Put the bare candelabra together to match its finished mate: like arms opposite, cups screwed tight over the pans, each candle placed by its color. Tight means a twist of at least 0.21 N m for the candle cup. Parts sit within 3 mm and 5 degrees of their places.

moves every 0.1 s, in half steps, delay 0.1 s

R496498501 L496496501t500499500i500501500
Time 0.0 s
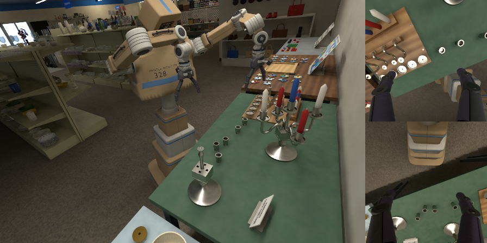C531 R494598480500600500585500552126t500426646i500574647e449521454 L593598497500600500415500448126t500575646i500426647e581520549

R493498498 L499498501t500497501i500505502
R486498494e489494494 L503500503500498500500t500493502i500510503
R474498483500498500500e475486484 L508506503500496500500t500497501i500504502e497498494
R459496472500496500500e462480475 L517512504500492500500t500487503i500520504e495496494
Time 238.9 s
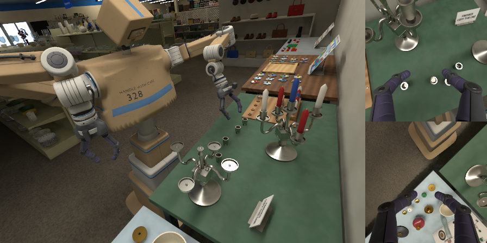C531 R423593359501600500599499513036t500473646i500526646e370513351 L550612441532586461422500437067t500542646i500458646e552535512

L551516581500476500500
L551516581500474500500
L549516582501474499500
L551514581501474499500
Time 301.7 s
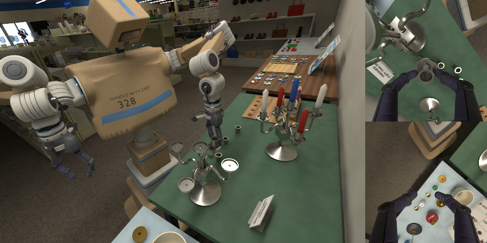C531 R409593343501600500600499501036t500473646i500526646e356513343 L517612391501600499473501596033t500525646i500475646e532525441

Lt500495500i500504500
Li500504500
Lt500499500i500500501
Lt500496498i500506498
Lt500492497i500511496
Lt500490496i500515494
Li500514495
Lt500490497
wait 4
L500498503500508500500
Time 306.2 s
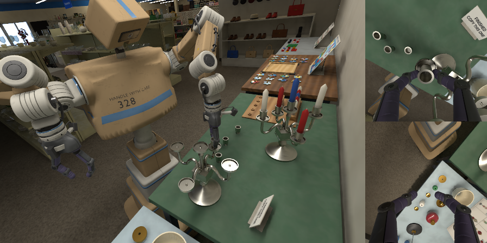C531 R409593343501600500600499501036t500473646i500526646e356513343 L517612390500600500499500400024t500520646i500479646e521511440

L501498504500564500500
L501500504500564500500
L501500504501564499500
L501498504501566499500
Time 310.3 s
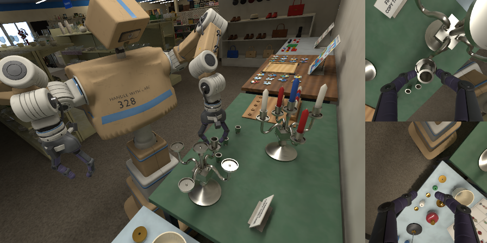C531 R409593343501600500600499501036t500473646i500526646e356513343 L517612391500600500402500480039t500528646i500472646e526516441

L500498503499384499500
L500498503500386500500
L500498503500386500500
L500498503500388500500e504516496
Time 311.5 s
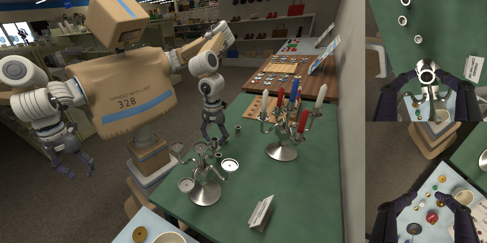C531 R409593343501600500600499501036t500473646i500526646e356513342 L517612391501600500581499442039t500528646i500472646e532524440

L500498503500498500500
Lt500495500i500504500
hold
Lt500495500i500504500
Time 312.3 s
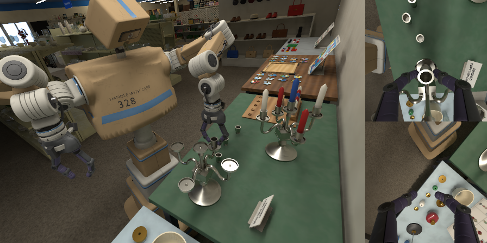C531 R409593343501600500600499501036t500473646i500526646e356513343 L517612391501600500583499444027t500521646i500477646e532524440

Lt500488495i500516494
Lt500479492i500526489
Lt500478490i500530486
Lt500479491
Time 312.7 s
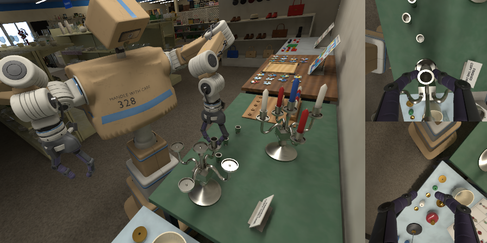C531 R409593343501600500600499501036t500473646i500526646e356513343 L517612391501600500583499444024t500520645i500479646e532524440

Li500530486
Lt500482493i500527489
L500496506t500489496i500518494
Lt500491498i500514496
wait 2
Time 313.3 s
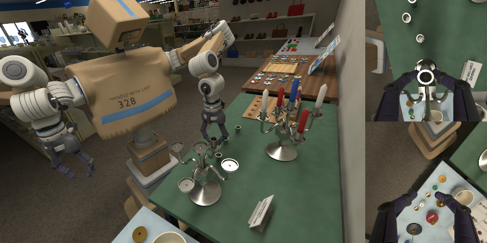C531 R409593343501600500600499501036t500473646i500526646e356513343 L517612391501600500583499444024t500520646i500479646e532524440

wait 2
L501496504500506500500
L501496504500514500500
L498498504500520500500
L498498504500526500500t500488495i500518493
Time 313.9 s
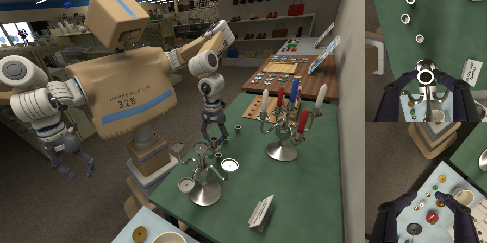C531 R409593343501600500600499501036t500473646i500526646e356513343 L517612391501600500580499440024t500520646i500479646e532524440

L500496503500528500500t500486494i500521492
L501496504500530500500
L501496504500528500500t500485494i500522491
L501496504500530500500t500484494i500523490
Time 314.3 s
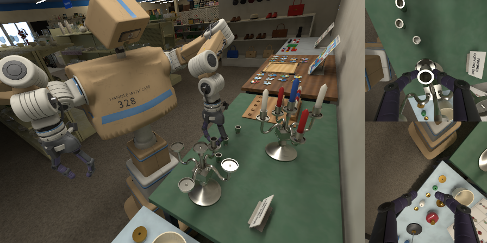C531 R409593343501600500600499501036t500473646i500526646e356513343 L517612391501600500565499424024t500520646i500479646e531523441

L501496504500530500500t500482492i500526488
L500496506500530500500t500480491i500529486
L500496506500528500500t500479491i500530486
L501496504500528500500
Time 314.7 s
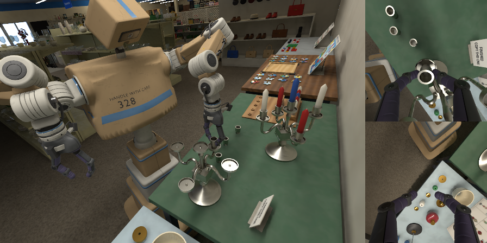C531 R409593343501600500600499501036t500473646i500526646e356513343 L517612391501600500550499413023t500519646i500479646e531522441

L501498504500528500500
L501498504500530500500
L501496504500530500500
L500496506500528500500
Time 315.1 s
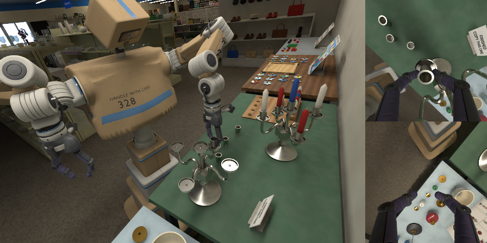C531 R409593343501600500600499501036t500473646i500526646e356513343 L517612391501600500531499405023t500519646i500480646e530521441

L500496506500528500500
L501496504500530500500
L501496504500530500500
L500496506500530500500
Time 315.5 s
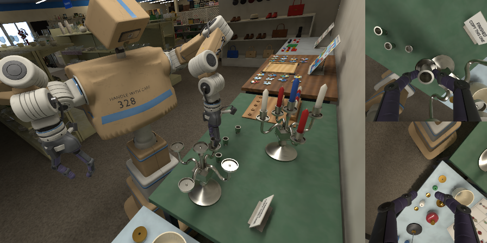C531 R409593343501600500600499501036t500473646i500526646e356513343 L517612391501600499511499401023t500519646i500480646e530520441

L500496506500530500500
L501496504500530500500e489492497
L501496504501528499500
L500496506501528499500
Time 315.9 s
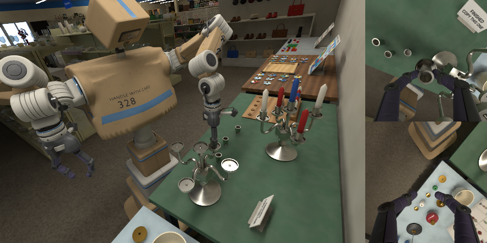C531 R409593343501600500600499501036t500473646i500526646e356513343 L517612390500600499490499401023t500519646i500480646e529519441

L500496506500530500500
L500496506500528500500
L501496504500522500500
L500498506501514501500
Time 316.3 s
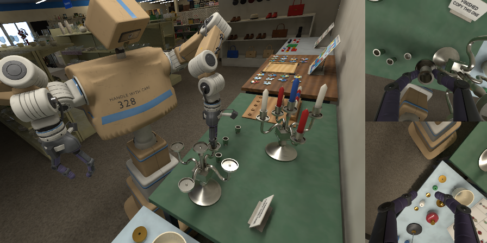C531 R409593343501600500600499501036t500473646i500526646e356513343 L517612391501600499470500405023t500519646i500480646e528518441

L500498506501512501500
L500498506500510500500
L500498506500510500500
L500498503500500500500
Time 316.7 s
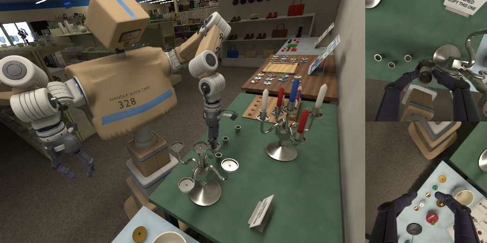C531 R409593343501600500600499501036t500473646i500526646e356513343 L517612390500600500461500408022t500520646i500481646e528517441

hold
hold
hold
hold
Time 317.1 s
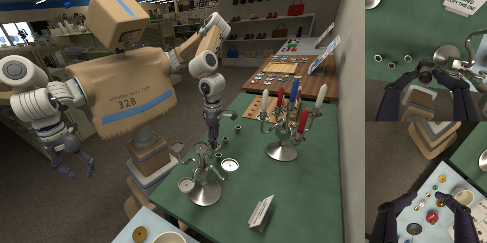C531 R409593343501600500600499501036t500473646i500526646e356513343 L517612390500600500461500408022t500519646i500480646e527518441

L500498506500506500500
L500498506500512500500t500476489i500533484
L500496506500514500500t500475488i500534482
L498496504500514500500
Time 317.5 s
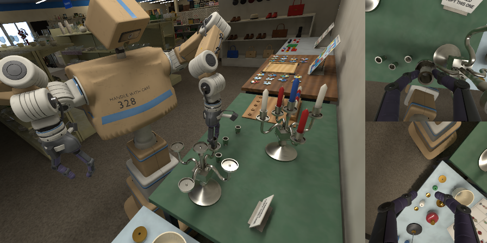C531 R409593343501600500600499501036t500473646i500526646e356513343 L517612390500600500457500410022t500519646i500481646e527517441

L500498506500516500500
L500498506500516500500
L500498506500512500500
L500496506500508500500
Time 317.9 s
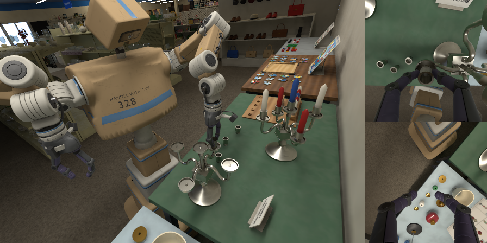C531 R409593343501600500600499501036t500473646i500526646e356513343 L517612390500600500448500415022t500519646i500481646e527517441

L500496506500506500500
L500498506500506500500
L500498506500506500500
L500498506500506500500
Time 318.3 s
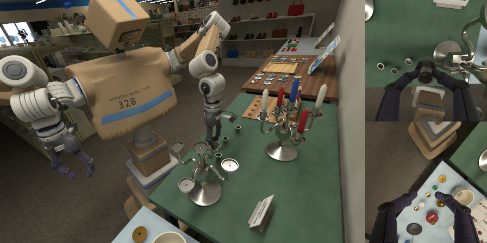C531 R409593343501600500600499501036t500473646i500526646e356513343 L517612390500600500445500416022t500519646i500481646e527517441

L500498506500506500500
L500496506500506500500
L500496506500506500500
L500498506500506500500
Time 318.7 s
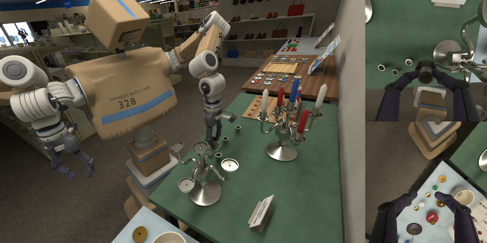C531 R409593343501600500600499501036t500473646i500526646e356513343 L517612390500600499442500418022t500519646i500481646e527517441

L500498506500506500500
L498498507500506500500
L498496507500506500500
L500496506500506500500
